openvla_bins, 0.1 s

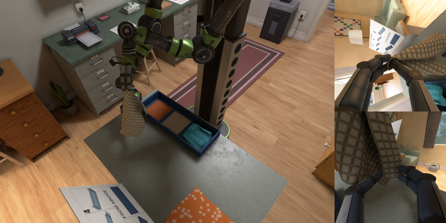R -184 20 1008, -3 80 -60, -100 2 7, 32, tips 0 -25 146, 12 24 147, -12 24 147. L -168 -101 839, -1 96 -27, 8 27 96, 0, tips 0 5 147, 12 -6 148, -12 -5 148. Base. Camera 950, -7 -64 -77

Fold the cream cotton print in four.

129 128 128 128 130 131 63 128 128 128 128 128 128 128 128 128 128 128 128 128 128 128 1 128 128 128 128 128 128 128 128 128 128 128 128
